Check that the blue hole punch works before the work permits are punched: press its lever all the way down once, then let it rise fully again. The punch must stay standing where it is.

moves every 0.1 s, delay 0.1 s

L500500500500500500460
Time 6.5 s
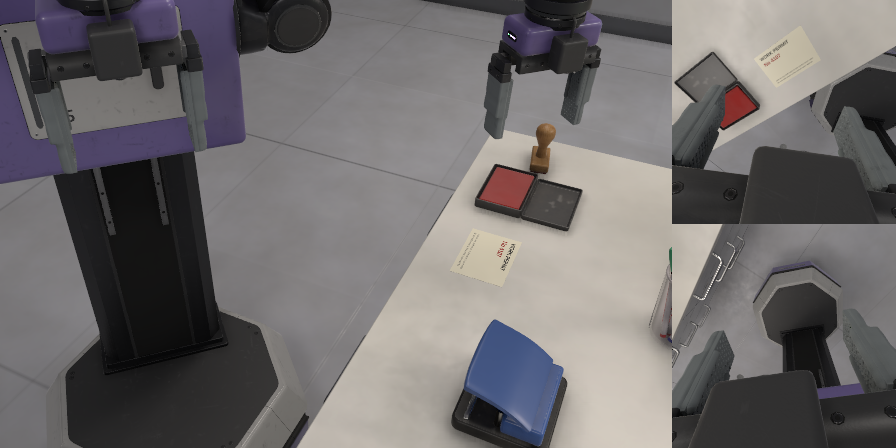C538 R456581375501600503406502466094e375530393 L557607432499600501406499466094e486516459

L498501493500498500460e497502492
L494502482500494500460e492506480
L489504467500489500460e488510471
L485508453500484500460e488513467
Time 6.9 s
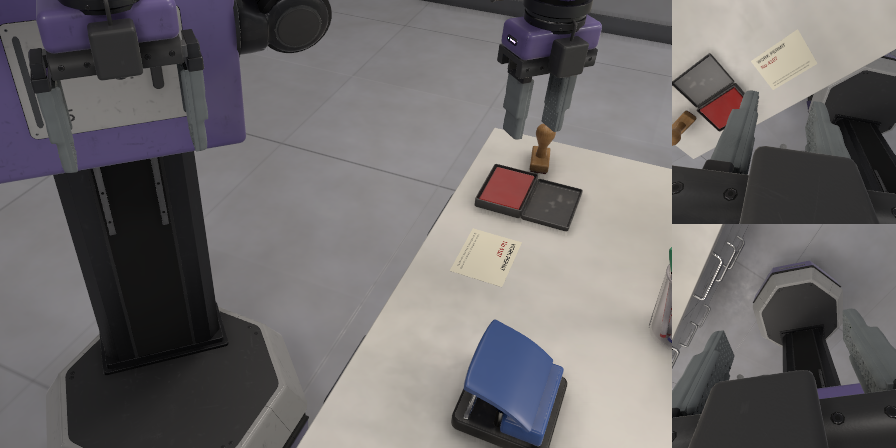C538 R456581375501600502406502466094e375530393 L556608429499600501407499463027e485517456

L482511444500481500486e492512470
L481514439500480500500
L481517438499479500500
L481520438499479500500
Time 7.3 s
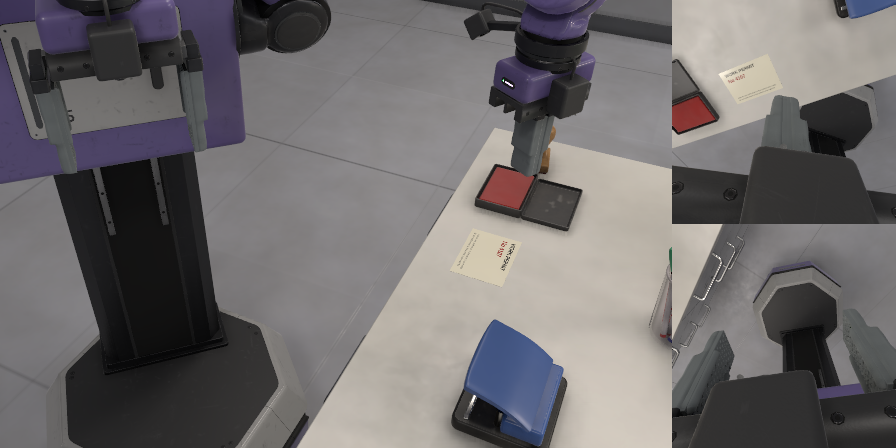C538 R456581375501600502406502466094e375530393 L550612409499600501418500442000e481522443

L482523439499479500500e504517472
L482526441499479500500e510516476
L484532445499479500500e517515479
L485539451499479500500e517518477
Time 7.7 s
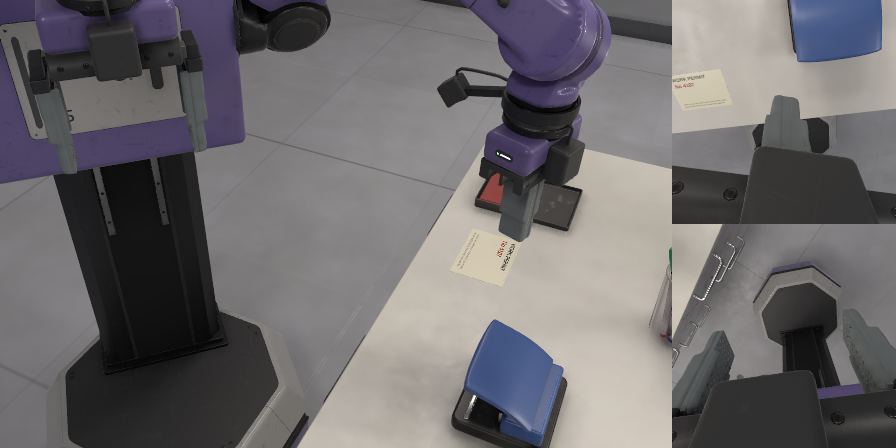C538 R456581375501600502406502466094e375530393 L545620389499600501434500425000e484528435

L488544460499480500500
L491545470499482500500e516521477
L495541480499485500500e515518483
L497533488499488500500
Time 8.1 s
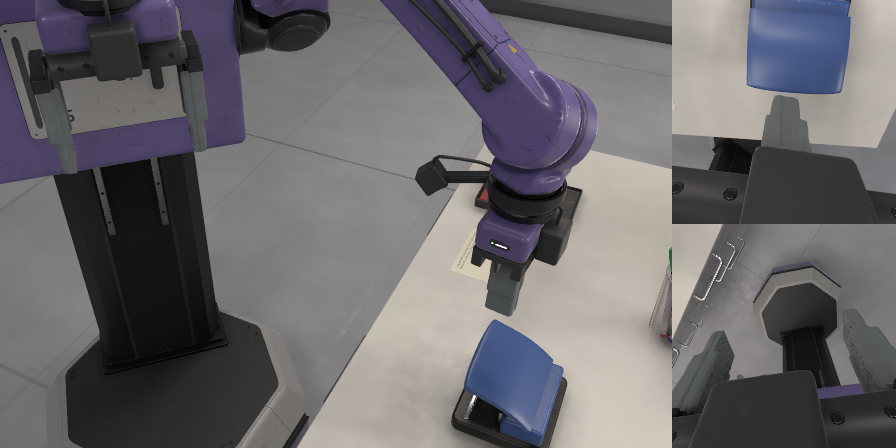C538 R456581375501600503406502466094e375530393 L542634378499600501451500413000e489534427

L499523494499492500500
hold
hold
hold
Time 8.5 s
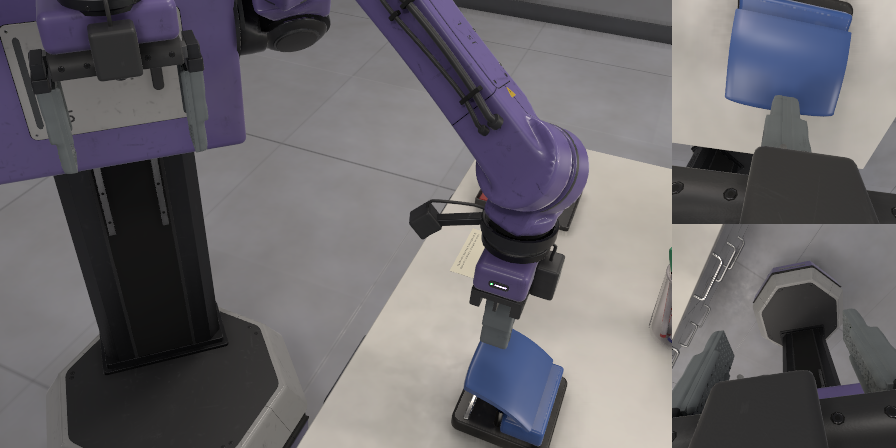C538 R456581375501600503406502466094e375530393 L542640376499600500458499409000e490537425

hold
L502506499
L502512498
L502517499
L501518499
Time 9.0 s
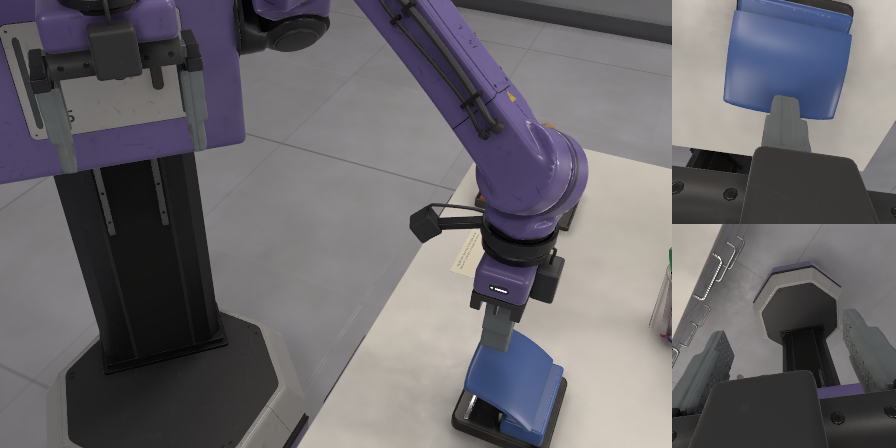C538 R456581375501600502406502466094e375530393 L542642376499600500458499409000e491538424

L500517500
L498515501
L497514501
L495516502
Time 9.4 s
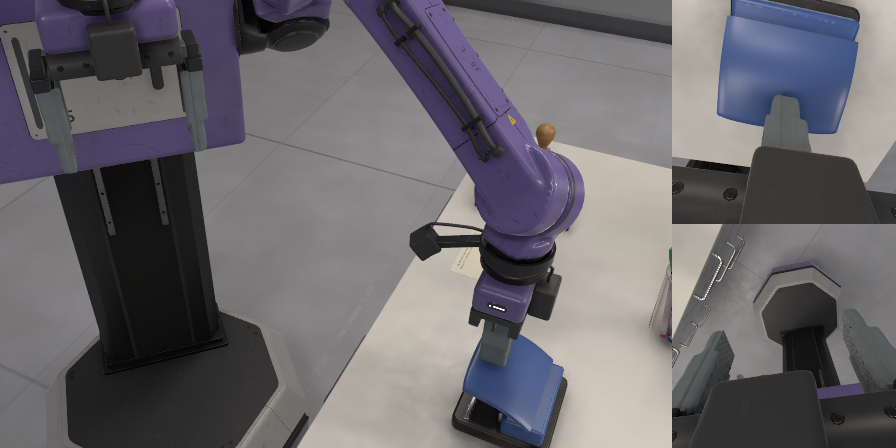C538 R456581375502600502406502466094e375530393 L542647376499600500458499409000e493540422

L496517501
L496517501
L497515501
L498514501
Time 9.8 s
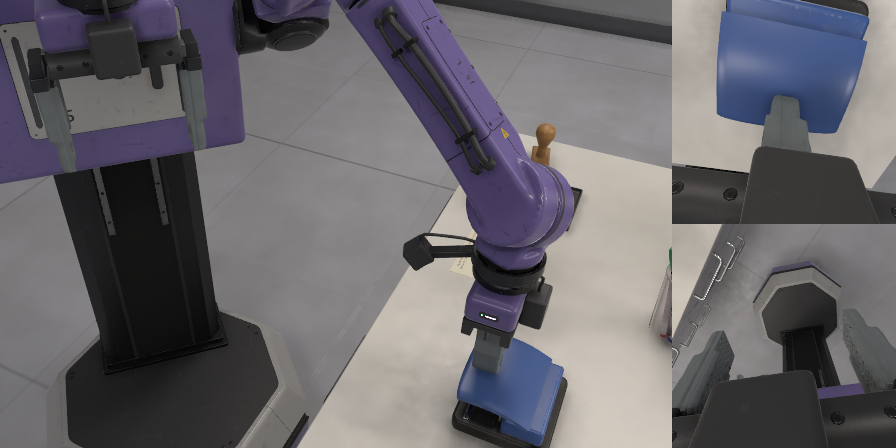C538 R456581375502600502406502466094e375530393 L541651377499600499458499409000e493541421

L498514501
hold
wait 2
L499507500
L499499500
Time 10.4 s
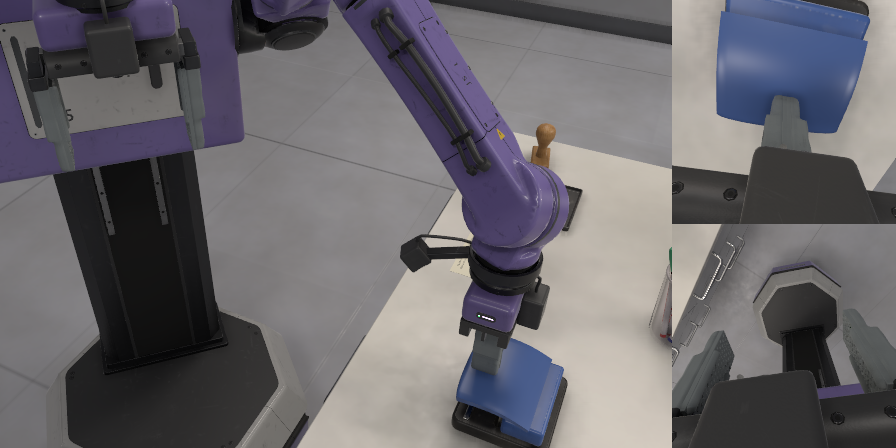C538 R456581375502600502406502466094e375530393 L541651377500600499458499409000e493541421

L501493499
L503486498
L503480498
L502476499500500500540
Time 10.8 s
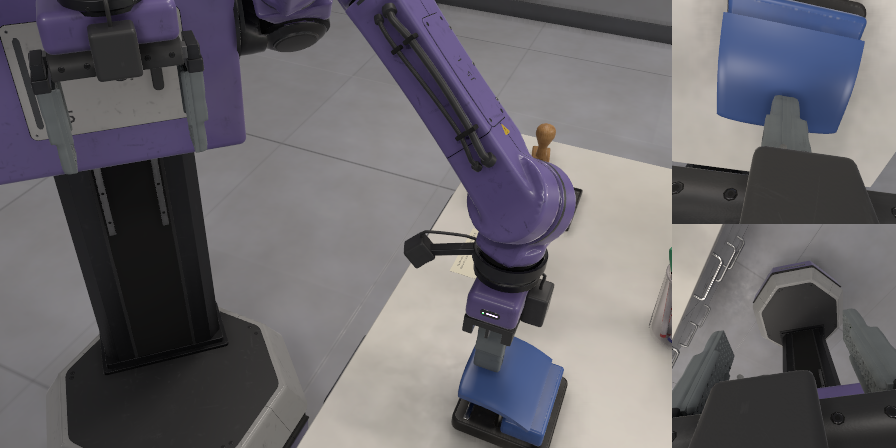C538 R456581375501600503406502466094e375530393 L541648376499600500458499409000e492540422

L501467499500500500540
L501457500500500500540e490484513
L500447500500500500540e488482516
L500444500500500500540e488482517
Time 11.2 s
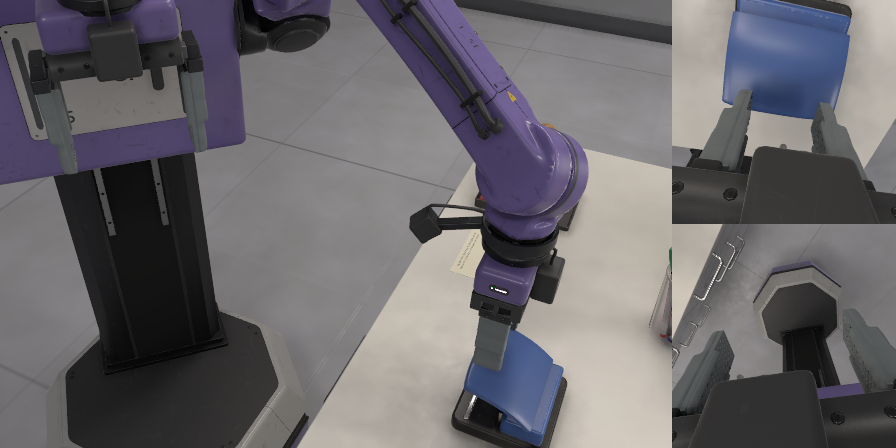C538 R456581375501600503406502466094e375530393 L542637376499600500458499409067e490535427

L500449499500500500514
L500459499
L500475500
L500487500
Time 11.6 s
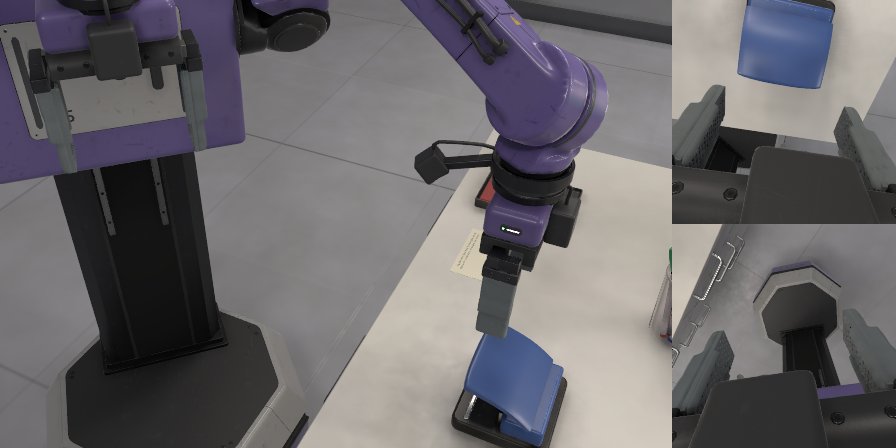C538 R456581375501600503406502466094e375530393 L542621376499600499458499409094e487530432

hold
hold
hold
hold
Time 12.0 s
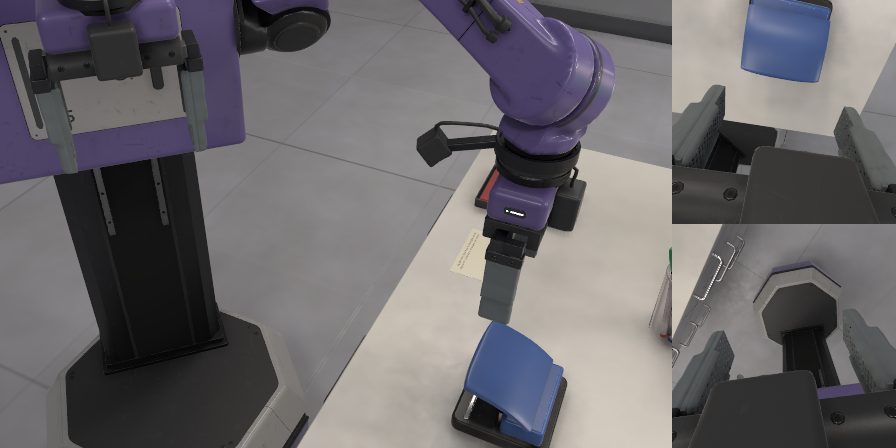C538 R456581375501600503406502466094e375530393 L542619376499600500458499409094e487530432

hold
hold
hold
hold
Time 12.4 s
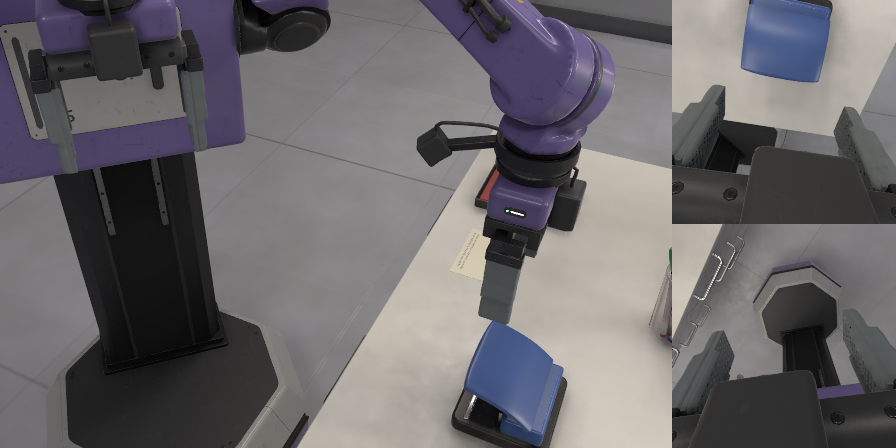C538 R456581375501600503406502466094e375530393 L542619376499600500458499409094e487530432

hold
hold
hold
hold
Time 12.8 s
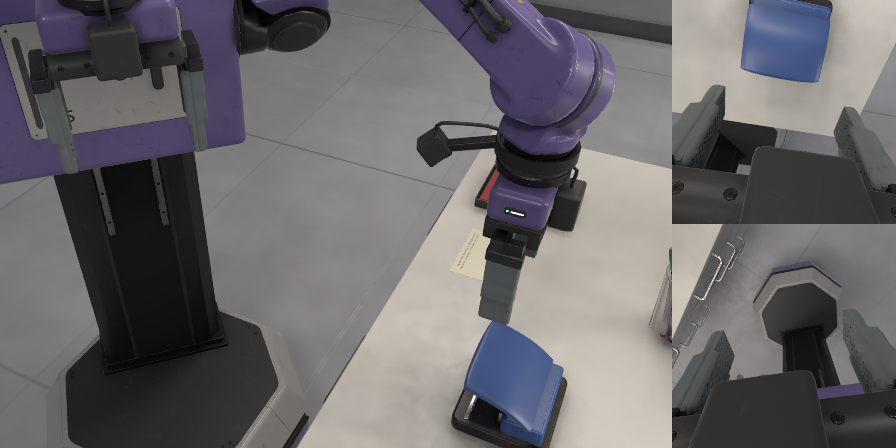C538 R456581375501600503406502466094e375530393 L542619376499600500458499409094e487530432

done
